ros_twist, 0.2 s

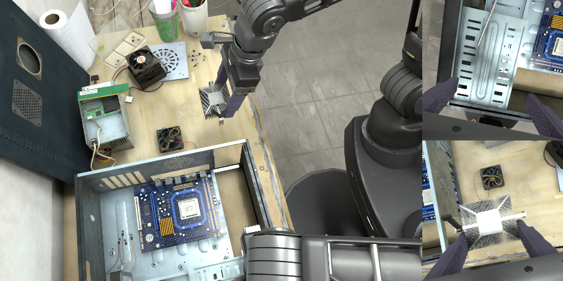R 498 -264 216, 26 1 -97, 4 -100 0, 75. L 517 127 223, 0 0 -100, 0 -100 0, 110. Camera 586 141 885, -5 -41 -91, -98 18 -3

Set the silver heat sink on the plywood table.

right_twist: {linear: {x: -0.043, y: -0.078, z: -0.196}, angular: {x: 0.00, y: 0.00, z: 0.00}}
right_gripper: {position: 0.066}
left_twist: {linear: {x: 0.000, y: -0.002, z: 0.000}, angular: {x: 0.00, y: 0.00, z: 0.00}}
left_gripper: {position: 0.110}
